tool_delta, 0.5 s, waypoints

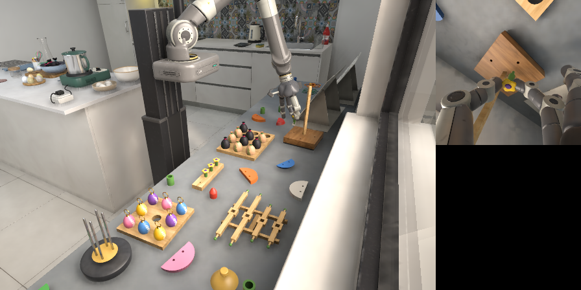R 357 527 1244, 26 94 -23, -6 26 96, 15, tips 0 -22 175, 30 97 175, 0 17 177, -30 94 176. Base. Camera 1451, -2 48 88, 100 3 0

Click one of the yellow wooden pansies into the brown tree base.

R505507523500500501485t500513495i500498501m500481492r500500500 B500500500
